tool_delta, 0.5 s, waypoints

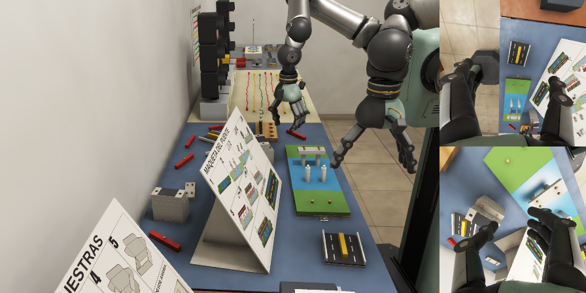R 214 472 1174, 0 100 0, 77 0 -64, 51, tips 0 -35 145, 23 34 147, 0 34 146, -23 34 147. L 311 371 689, 0 100 0, -100 0 6, 126, tips 0 76 145, 23 -74 147, 0 -74 147, -23 -74 147. Base. Camera 636, -1 43 90, 100 3 0

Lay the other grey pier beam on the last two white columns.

R483445488501500437501t500499500i500500500m500500500r500500500 L500500500 B500500500
